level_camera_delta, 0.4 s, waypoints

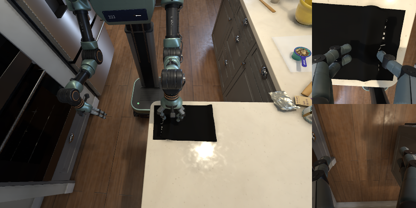R -459 758 345, 0 100 0, 100 0 -6, 126, tips 0 -75 146, 12 74 147, -12 74 147. L 19 620 258, -1 98 -20, -100 0 4, 49, tips 0 34 145, 12 -32 147, -12 -32 146. Camera 1586, -8 88 47, 100 9 0

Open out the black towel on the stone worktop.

R500500500500500500500 L501499500500513497501t500501501i500499500m500499501
